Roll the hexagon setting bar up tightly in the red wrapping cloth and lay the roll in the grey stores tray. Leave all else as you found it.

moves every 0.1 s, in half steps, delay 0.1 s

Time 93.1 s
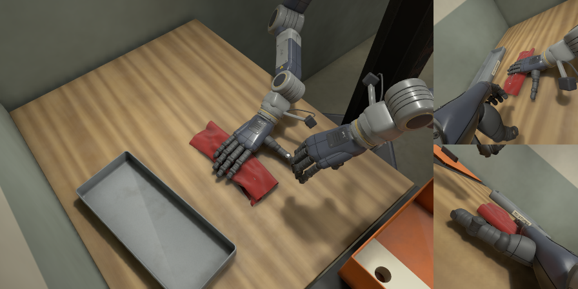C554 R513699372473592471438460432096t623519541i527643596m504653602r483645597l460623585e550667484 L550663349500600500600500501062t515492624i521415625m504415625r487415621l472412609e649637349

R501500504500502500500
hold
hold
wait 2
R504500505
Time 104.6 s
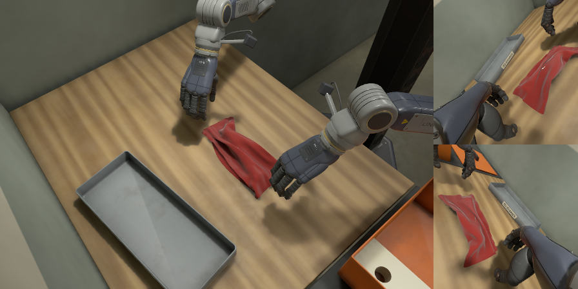C554 R488671400500600499461499408051t515513624i521579625m504579625r488580622l473579609e526652490 L536670345500600500594500534052t515487625i521420625m504420625r487420621l472419609e637640351

R502524470498512501500t500512499i500494500m500497500 L448516505498452501500t500493499i500504499m500502499e430494512
R502524480498508501500t500503500i500498500m500499500 L451516506498454501500t500498500i500501500m500501500e430492514
R501526492498504501500t500509499i500494499m500497499 L461518505498460501500t500492499i500505499m500503499e440494517
R503528498t500495501i500503500m500501500 L472522504498470501500t500501500i500499500m500500501
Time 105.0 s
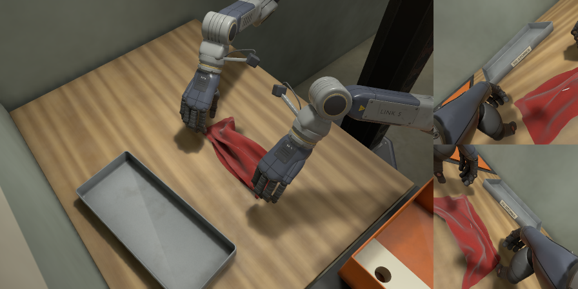C554 R488677393499600498453498412038t515522624i521574625m504576625r488578622l473580609e528653486 L525674346500600500575500566043t515482624i521424625m504423625r487422621l472420609e622639353

R503524500 L484530502498484501500i500499500
R501520502 L494538502m500499500
R501514502t500497500 L501534502
R501510502 L501524502500500500500
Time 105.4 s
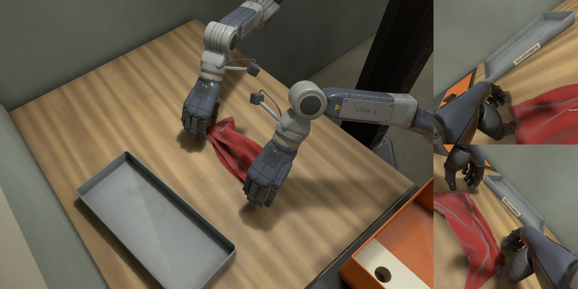C554 R488682393499600498452498412043t515518625i521576625m504577625r488578622l473580609e530654486 L520681346500600500565500576044t515483624i521424625m504423626r487422621l472420609e616640357

R501506502 L501510502
L502502503
hold
hold
